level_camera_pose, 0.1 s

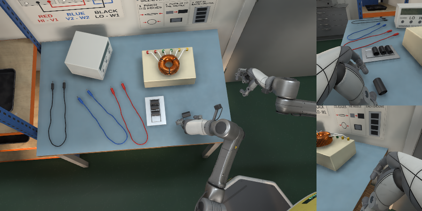R 332 1297 501, -55 82 -14, -24 0 97, 28, tips 15 20 122, 16 81 124, 7 47 80, -11 44 71. L 107 1344 362, -12 85 51, 97 0 23, 28, tips 15 -20 122, 17 -81 123, 7 -47 80, -11 -43 71. Base. Camera 1382, -2 95 30, 100 2 0
R583824375445582486476500597028t500500500i500500500m500500500r500500500 L527836340488585551597500523028t500500500i500500500m500500500r500500500 B500500500

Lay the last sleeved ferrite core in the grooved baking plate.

Rt501501500 L527836341488586550597500524028
